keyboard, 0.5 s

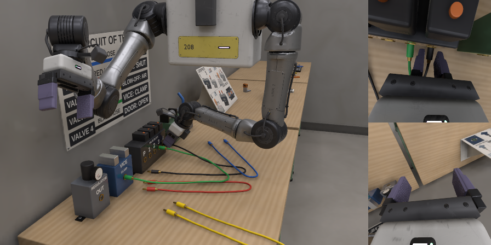R -251 193 683, 2 87 -48, -42 -43 -80, 94. L -73 522 1308, -52 83 21, 36 0 93, 24. Base. Camera 585, -1 32 95, 100 2 0

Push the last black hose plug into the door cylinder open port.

L> d10 r38 s55 q4
